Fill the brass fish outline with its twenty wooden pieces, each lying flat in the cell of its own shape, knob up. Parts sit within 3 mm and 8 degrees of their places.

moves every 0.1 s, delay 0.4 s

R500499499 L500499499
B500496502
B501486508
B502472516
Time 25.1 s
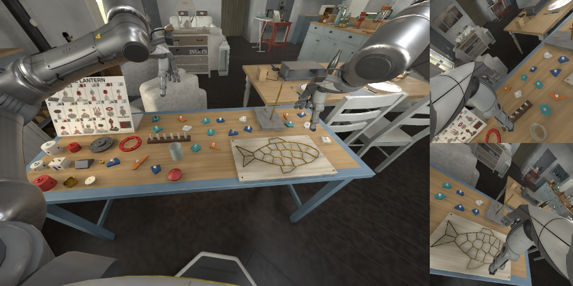C545 R573566351501600500513500599104t509490633i525612635m507613635r489613631e639547284 L458555382500600500487500401104t509510633i525388635m507387635r489387631e379537321 E507545

B503460523
B504450528
B504442533
B505439535
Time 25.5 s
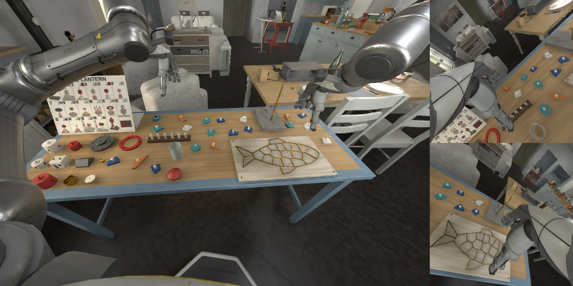C545 R573566351502600500513500599104t509490633i525612635m507613635r489613631e641547284 L459555382501600500487500401104t509510633i525388635m507387635r489387631e381537321 E507545

B505439535
B504443532
B504450529
B503460523
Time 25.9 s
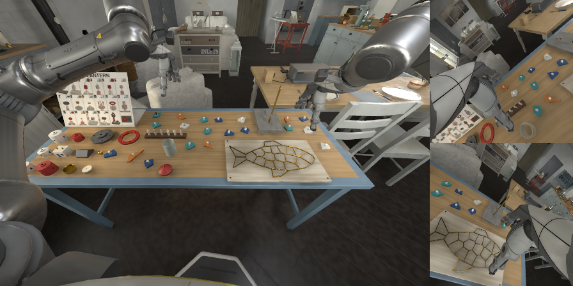C545 R573566351501600500513500599104t509490633i525612635m507613635r489613631e637547282 L458555382500600500487500401104t509510633i525388635m507387635r489387631e378537323 E507545

B502472515
B501486508
hold
hold
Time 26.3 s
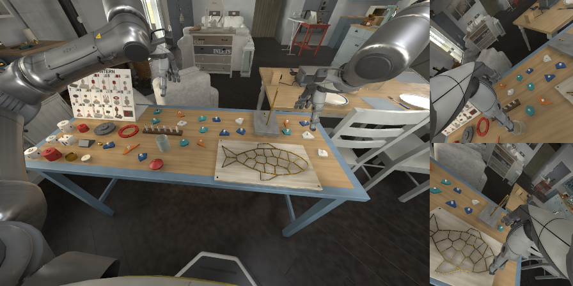C545 R572566351501600500513500599104t509490633i525612635m507613635r489613631e636547283 L458555382500600500487500401104t509510633i525388635m507387635r489387631e377537322 E507545

hold
hold
hold
hold
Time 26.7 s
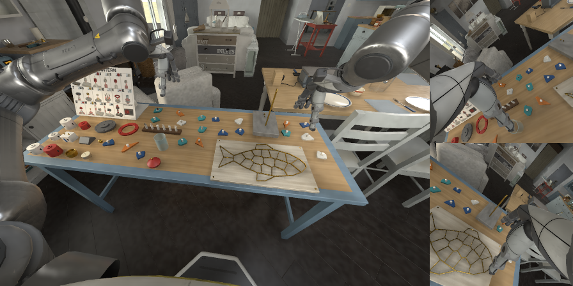C545 R572566351501600500513500599104t509490633i525612635m507613635r489613631e639547284 L458555382500600500488500401104t509510633i525388635m507387635r489387631e379537320 E507545

hold
hold
hold
hold
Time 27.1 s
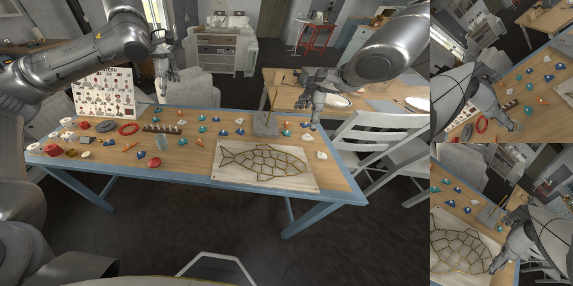C545 R573566351501600500513500599104t509490633i525612635m507613635r489613631e639547284 L458555382500600500487500401104t509510633i525388635m507387635r489387631e379537321 E507545

R500502499 L500502499
R500508499e499510501 L500508499e502510501
R500516499e499519502 L500516499e502519502
R500522499e499523501 L499523499e501524501
R500525499e500524500 L500525499e501524501
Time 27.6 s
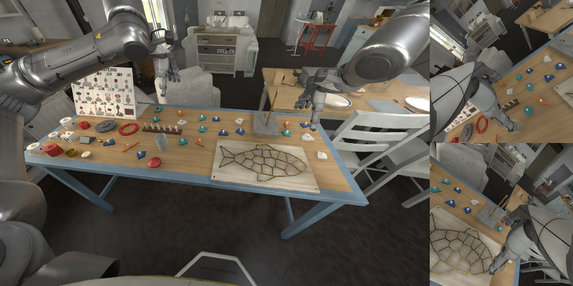C545 R573566351501600500513500599104t509490633i525612635m507613635r489613631e639547284 L458555382500600500487500401104t509510633i525388635m507387635r489387631e379537321 E507545

R499524498e500524501 L500524499e501524501
R499521499e499523501 L500521499e501524501
R500521499e499524501 L499521498e501524501
R500521499e499524501 L499521499e501523501
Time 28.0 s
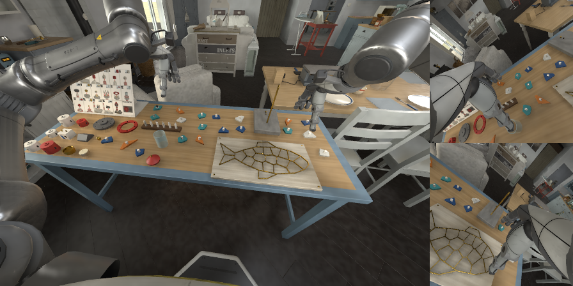C545 R573567351501600500513500599104t509490633i525612635m507613635r489613631e639549284 L458556382500600500487500401104t509510633i525388635m507387635r489387631e379539320 E507545

R500520499e499522501 L500520499e501522501
R500517499e499521502 L500517499e502521502
R500511499e498517503 L500511499e503516502
Le501508501
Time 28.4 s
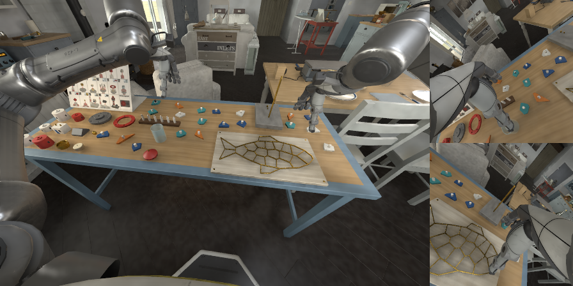C545 R573568351501600500513500599104t509490633i525612635m507613635r489613631e639549284 L458557382500600500487500401104t509510633i525388635m507387635r489387631e379539321 E507545

hold
hold
hold
hold
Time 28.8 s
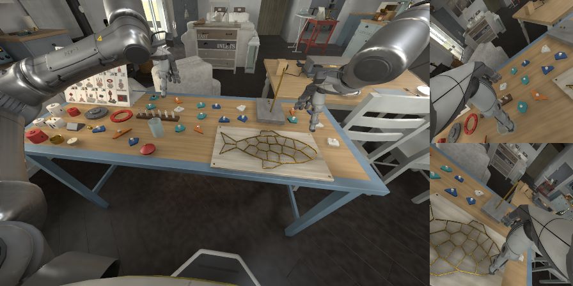C545 R573567351501600500513500599104t509490633i525612635m507613635r489613631e639547284 L458555382500600500487500401104t509510633i525388635m507387635r489387631e379537321 E507545

R499500499
R496499499500500502500
R490499500500500505500
R482499501499500509500e496501506
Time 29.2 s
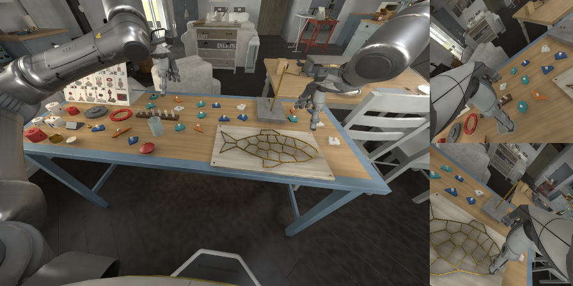C545 R573566351501600500513500599104t509490633i525612635m507613635r489613631e639547284 L458555382500600500487500401104t509510633i525388635m507387635r489387631e379537321 E507545

R474498501498499514500e495499506
R465495502497500519500e495500508
R457491502496501524500e493503511
R450486501494502529500e492503512
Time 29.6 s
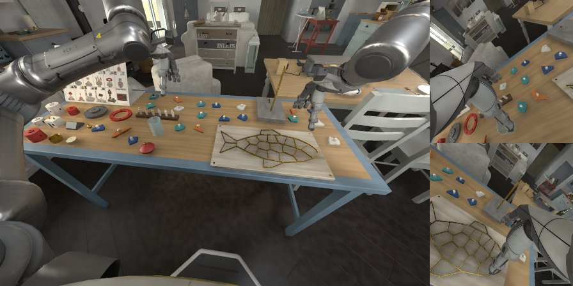C545 R571566351498600500513500599104t509490633i525612635m507613635r489613631e639548285 L458555382500600500487500401104t509510633i525388635m507387635r489387631e380537321 E507545

R444480500491503534500e490503514
R441471501487505538500e489503515
R440462502483507542500e486503517 Le501499501
R441453505478509545500e486502517
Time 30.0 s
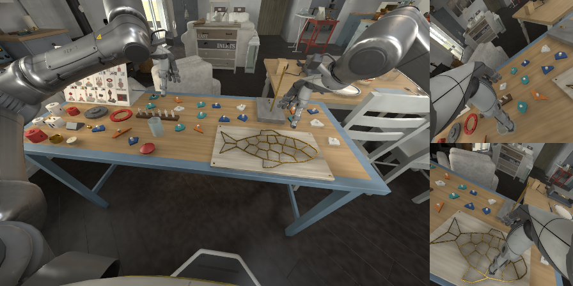C545 R555564353472596496513508599104t509490633i525612635m506613635r489613631e636548288 L458555382500600500487500401104t509510633i525388635m507387635r489387631e380537321 E507545

R445445510473511548500e483503519
R453437519467513551500e482502520
R463432529462515552500e480502520
R475432542456516553500e478502521
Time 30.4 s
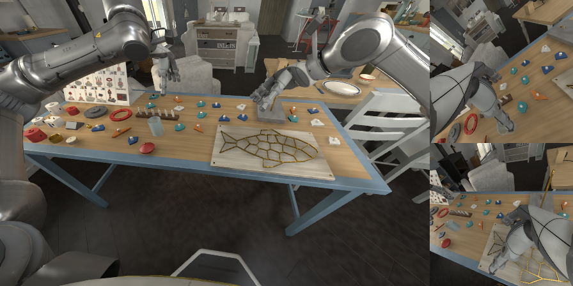C545 R525549353421559482507537592104t509490633i525612635m506613635r489613631e630547297 L458555382500600500487500401104t509510633i525388635m507387635r489387631e380537321 E507545

R487435553453516554500e477500521
R498443562451517553500e477498520
R508452566452517552500e476494518 Le501501501
R514461564455517550500e475490516
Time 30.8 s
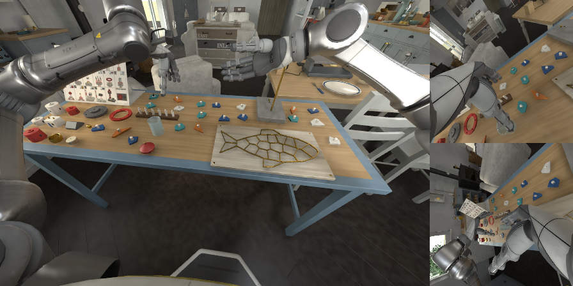C546 R505518364402482491480576562104t509490633i525612635m506613635r489613631e621546305 L458555382500600500487500401104t509510633i525388635m507387635r489387631e380537321 E507545

R518467556460517546500e477484514
R519471542465518540500e481477510
R518474527470519534500e484470506
R515483515472520525500e484466504
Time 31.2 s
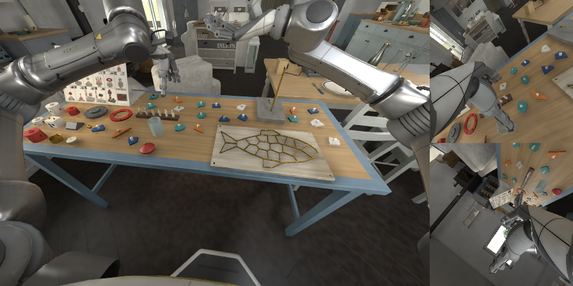C546 R506495389436433537435573521104t509490633i525612635m506613635r489613631e613544311 L458555382500600500487500401104t509510633i525388635m507387635r489387631e380537320 E507545

R513489505473520519500e486465501
R513499500471521514500e484463500
R515508499469521512500e481464500
R516516503466520512500e476469502
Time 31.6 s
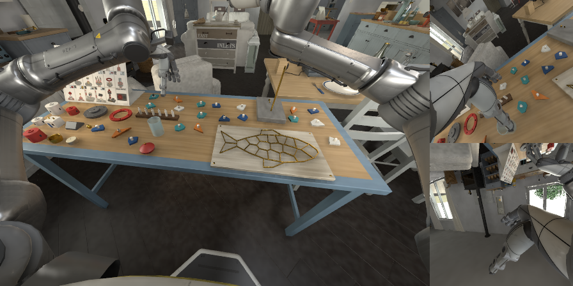C546 R516483411491442581406532513104t509490633i525612635m506613635r489613631e605534316 L458555382500600500487500401104t509510633i525388635m507387635r489387631e380537320 E507545

R518523511463519516500e471477505
R516528515462517521500e466485509
R510531515464514524500
R503533510467511525500
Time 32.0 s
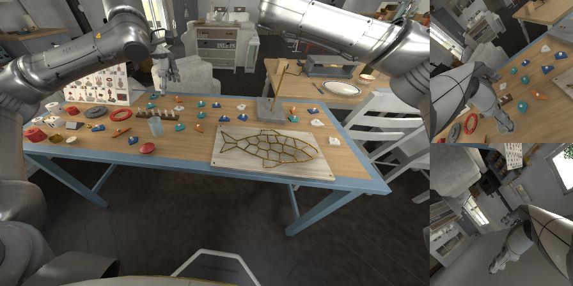C546 R523484414527481594407519531104t509490633i525612635m506613635r489613631e599519316 L458555382500600500487500401104t509510633i525388635m507387635r489387631e380537320 E507545

R496532503469509524500
R490529497470507522500
R486527492472505520500
R483524489475504519500e473498504
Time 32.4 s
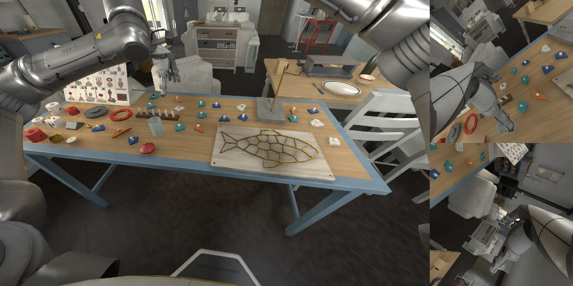C546 R530498420546540579411514544104t509490633i525612635m506613635r489613631e587512319 L458555382500600500487500401104t509510633i525388635m507387635r489387631e380537320 E507545

R482520487478503517500e476497503
R482516485480502515500e478498503
R483513485482501513500
R484509486485500511500
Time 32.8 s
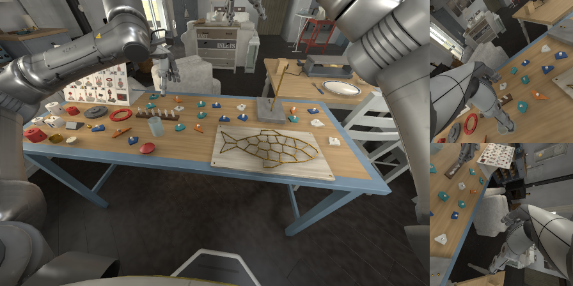C546 R524515418529586542413505550104t509490633i525612635m506613635r489613631e572511322 L458555382500600500487500401104t509510633i525388635m507387635r489387631e380537320 E507545

R487507488488499509500
R490505490490499507500
R494503491493500505500
R497501493496500503500
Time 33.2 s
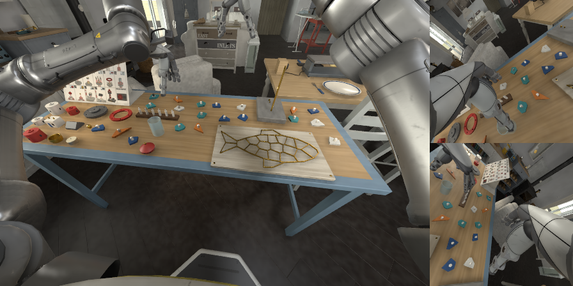C546 R515523411510598515414501551104t509490633i525612635m506613635r489613631e565511323 L458555382500600500487500401104t509510633i525388635m507387635r489387631e380537320 E507545

R500500496
hold
hold
hold
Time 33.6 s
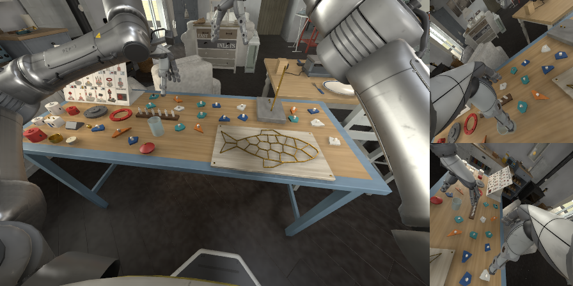C546 R511525407501600502414500550104t509490633i525612635m506613635r489613631e562511323 L458555382500600500487500401104t509510633i525388635m507387635r489387631e380537320 E507545

hold
hold
R502499496
R503499495
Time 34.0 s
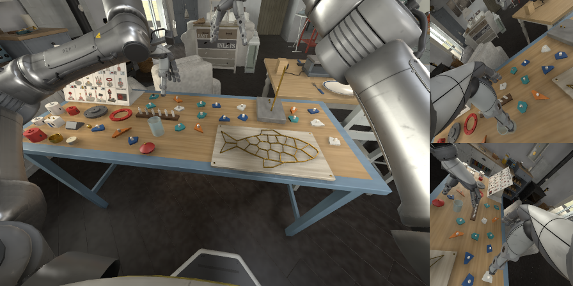C546 R510525407501600501413500550104t509490633i525612635m506613635r489613631e561511323 L458555382500600500487500401104t509510633i525388635m507387635r489387631e380537320 E507545

hold
hold
hold
hold
R501499497 Lr500501500
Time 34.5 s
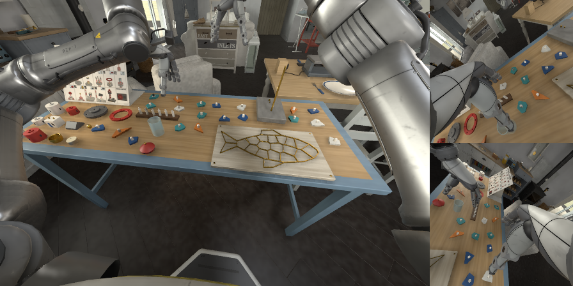C546 R511525407501600501414500550104t509490633i525612635m506613635r489613631e562511323 L458555382500600500487500401104t509510633i525388635m507387635r489387631e380537320 E507545

Lr499519501
Lr499551488
Li501500500r500567456
Lr501549446
Lr502520457
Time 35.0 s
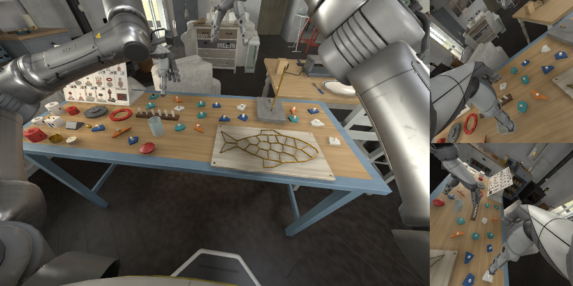C546 R511525406501600501413500550104t509490633i525612635m506613635r489613631e563511323 L458555382500600500487500401104t509510633i525388635m507387635r489388631e380537320 E507545

hold
Lr501501493
Lr500499495
Rr500499500
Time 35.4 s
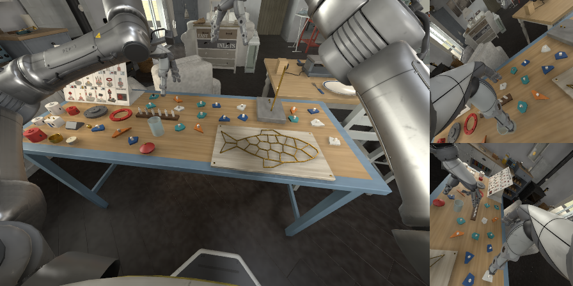C546 R511525406501600501413500550104t509490633i525612635m506613635r489613631e563511323 L458555382500600500487500401104t509510633i526388635m507387635r488455594e380537320 E507545

Rr499481501
Ri501500500r499449488
Rr500433456
Rr501451446
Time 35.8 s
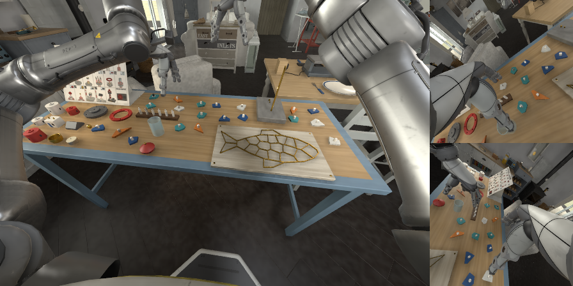C546 R511525406501600501413500550104t509490633i525612635m506613635r489613631e563511323 L458555382500600500487500401104t509510633i526388635m507387635r489457573e380537320 E507545

Rr502480457
hold
Rr501499493
R501500498t500503501i500498501m500499500r500501495 L500499498t500497501i500502501m500501500
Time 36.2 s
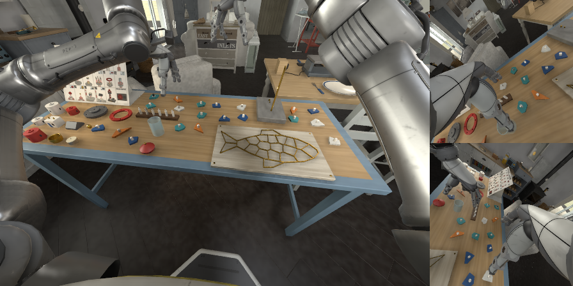C546 R511525406501600501413500550104t509490633i526612635m506613635r488550605e563511323 L458555382500600500487500401104t509510633i526388635m507387635r489457572e380537320 E507545

R501507497500501501500t501507501i500495501m500495500e506504501 L496501498500502500500t501493501i500506501m500505500
R501515497t502510501i500491501m500492500 L491504499500505500500t502490501i500509501m500508500
R502527498501502501500t502511500i500491500m500489500 L484508499500509499500t502489500i500509500m500511500
R501537498501503501500t502509499m500489500 L476513498500513499500t502491499i500503498m500511500
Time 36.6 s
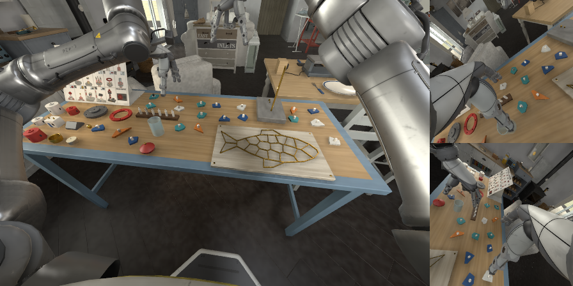C546 R511525406501600501413500550104t509490633i526612635m506613635r490542575e563511323 L458555382500600500487500401104t509510633i526388635m507387635r489457572e380537320 E507545

R501549498501504501500t501509500m500489500 L468517498501516499500t501491500m500511500
R501557497501504502500t501509500i500498498m500489500 L462520497501518499500t501491500i500502498m500511500
R501561497501504502500t502510500i500494499m500489500e525543501 L460521497501520499500t502490500i500506500m500511500
R500561498501504502500t502510500i500491500m500489500e519540500 L460521498501520499500t502490500i500510500m500511500
